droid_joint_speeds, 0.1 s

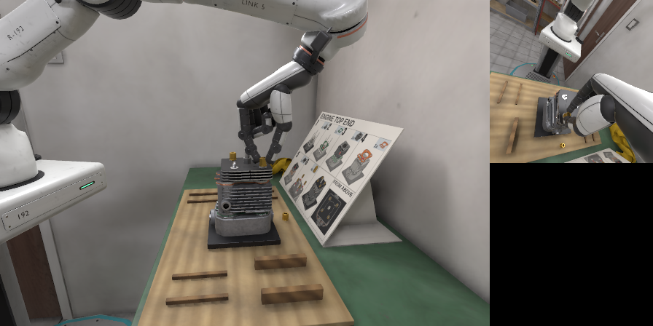R joints -9 51 53 -42 143 146, 626 123 1008, 0 0 -100, -98 22 0, 1, tips 21 51 176, 23 82 177, 10 64 89, -15 60 80, -31 60 72. Torso joints 548. Base. Camera 686 -410 1144, -18 94 -28, 98 18 -1

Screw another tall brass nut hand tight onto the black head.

[-0.10, 0.06, -0.10, -0.53, 0.32, -0.70, 1.00, -0.010, -0.048, 0.014, -0.004, 0.037, 0.010, 0.000, 0.000, 0.000, 0.000, 0.000, 0.000, 0.000, 0.000, 0.000, 0.001, 0.000, 0.000, 0.00]
